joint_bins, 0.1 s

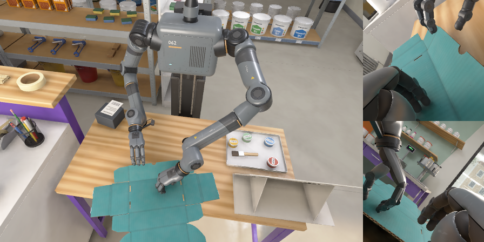R joints -21 28 -26 107 -48 -10 67, 490 -159 868, 55 16 -82, 79 23 57, 39, tips 17 20 123, 26 75 125, 6 76 124, -15 75 121. L joints 68 35 -98 84 76 -20 2, 568 -21 819, 0 0 -100, -39 92 0, 31, tips 17 -23 123, 26 -70 125, 6 -70 124, -15 -70 121. Torso joints 732. Base. Camera 1028 69 1752, -68 -6 -73, -12 99 3

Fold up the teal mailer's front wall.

128 128 128 128 128 128 128 67 128 128 128 128 128 128 128 128 128 128 128 128 128 128 128 128 128 128 128 88 128 128 128 128 128 128 128 128 128 128 128 128 128 128 128 128
